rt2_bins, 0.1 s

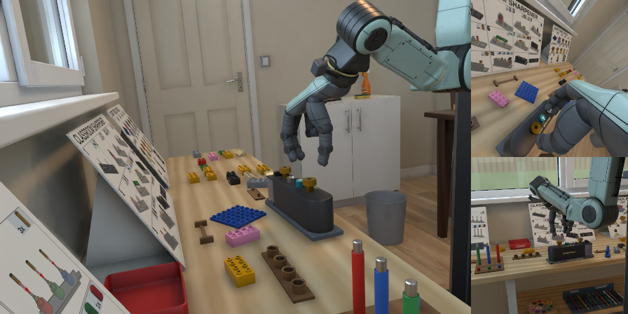R 500 -55 156, 0 0 -100, 12 -99 0, 54, tips 20 19 149, 30 93 150, 8 93 150, -13 48 80. Base. Camera 955 542 325, -42 -88 -21, -89 45 -9

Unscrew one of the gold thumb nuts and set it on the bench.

0 129 128 128 129 128 125 135 128 128 128 128 128 128 128 128 128 128 128 128 128 128 128
